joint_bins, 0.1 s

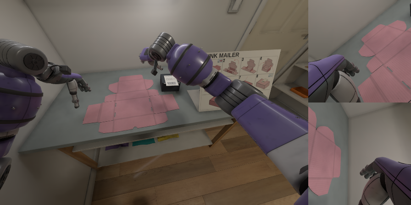R joints 99 26 -55 85 28 -65 -10, 729 -113 969, 56 -40 -73, 68 73 12, 96, tips 15 -12 123, 21 106 124, 4 106 125, -13 107 122. L joints 80 35 -23 102 42 -102 23, 580 227 923, -10 1 -99, -99 9 11, 96, tips 15 12 123, 21 -106 124, 4 -106 125, -13 -107 122. Torso joints 350. Base. Head -11 46. Camera 188 -16 1230, 68 -14 -72, -20 -98 0

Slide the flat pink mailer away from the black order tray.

127 122 136 122 131 112 148 255 128 128 128 128 128 128 128 128 128 128 128 128 128 128 128 128 128 128 128 255 128 128 128 128 128 128 128 128 128 128 128 128 128 128 128 128 128 128
